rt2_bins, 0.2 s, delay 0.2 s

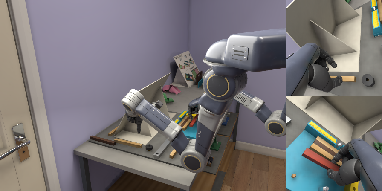R 512 14 74, 2 2 -100, 77 64 3, 3, tips 16 34 124, 17 59 125, 7 45 63, -10 42 56, -22 42 51. L 463 351 121, 16 -6 -99, -93 34 -17, 12, tips 15 -28 125, 15 -66 126, 7 -44 74, -10 -40 66, -21 -39 59. Base. Camera -435 667 596, 88 -34 -32, -37 -93 -4

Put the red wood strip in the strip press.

0 129 128 125 128 129 127 255 128 128 128 128 128 128 128 128 128 128 128 128 128 128 128 128 128 128 128 128 128 223 128 128 128 128 128 128 128 128 128 128 128 128 128 128 128 128 128 128
